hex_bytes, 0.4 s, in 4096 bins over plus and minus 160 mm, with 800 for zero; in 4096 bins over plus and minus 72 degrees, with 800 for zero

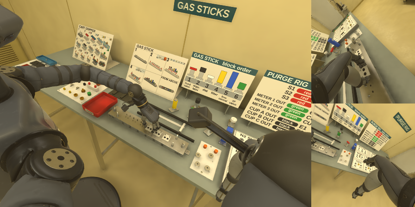R 192 313 139, 0 100 0, 71 0 70, 96, tips 15 -12 123, 21 106 124, 4 106 125, -13 107 122, -28 104 102. L 17 639 518, 1 100 0, -85 1 52, 34, tips 15 -22 124, 24 -71 126, 6 -71 125, -10 -42 56, -22 -42 51. Base. Camera 1520, 5 66 75, 100 -8 0

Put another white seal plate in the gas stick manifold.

80080080080080080000080080080080080080080080080080080080080080080080080080080080080090F7FC89C81280478C80980179980C800800800800800800800800800
